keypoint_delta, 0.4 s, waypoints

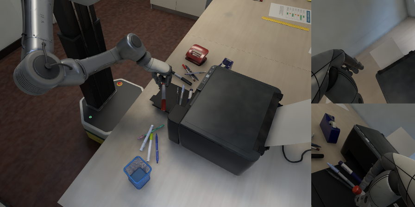R 35 685 633, 10 99 -10, 99 -12 -12, 4, tips 16 36 134, 18 64 136, 7 48 70, -11 45 63. L 250 265 676, 0 100 0, -88 0 48, 104, tips 9 10 133, 25 -112 135, 6 -113 135, -11 -113 131. Camera 829, 0 79 61, 100 0 0

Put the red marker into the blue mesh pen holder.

R491491484510500510501501510t501505499i501494498m500500501r500500501 L500500500501500501501500501
